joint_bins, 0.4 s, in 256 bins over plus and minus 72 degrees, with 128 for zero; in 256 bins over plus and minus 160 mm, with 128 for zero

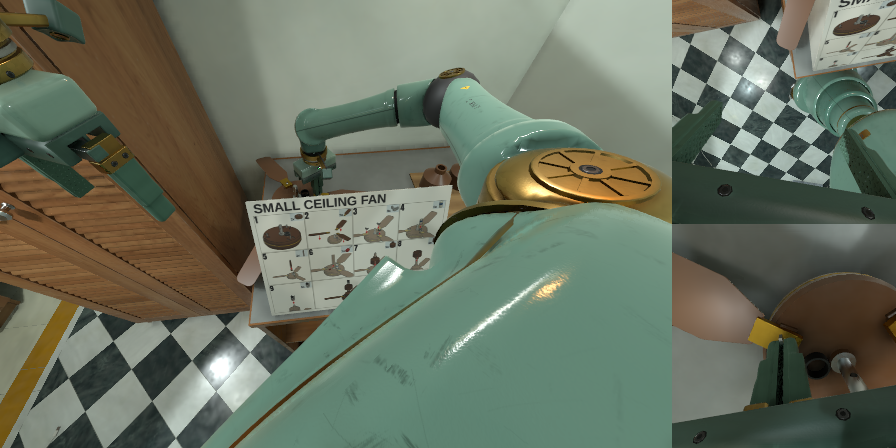R joints 82 57 -98 88 107 -84 -114, 486 -362 893, 0 0 -100, 14 99 0, 2. L joints 120 12 -89 92 153 -117 58, 404 -3 1208, 0 0 -100, -89 -46 0, 110. Torso joints 369. Base. Head -46 54. Camera 106 -52 1396, 40 -42 -81, -72 -70 0

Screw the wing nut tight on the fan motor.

133 127 120 128 129 133 213 0 128 128 128 128 128 128 128 255 129 128 128 128 128 128
